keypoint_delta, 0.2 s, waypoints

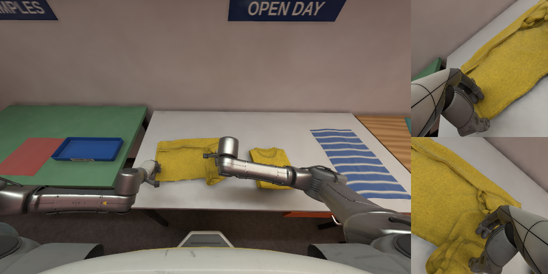R 69 665 341, -1 94 -34, 0 34 94, 48, tips 13 19 134, 25 83 135, 6 83 136, -12 84 132. L -247 673 303, 0 100 0, -1 0 -100, 38, tips 14 -24 134, 25 -78 135, 6 -78 135, -11 -78 131. Base. Head 0 50. Camera 1520, 0 77 64, 100 0 0

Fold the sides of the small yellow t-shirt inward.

R500501496500501504500498496t500500500i500500500m500500500r500500500 L500501501501500504500500495t500500500i500500500m500499500r500498500 B500500500
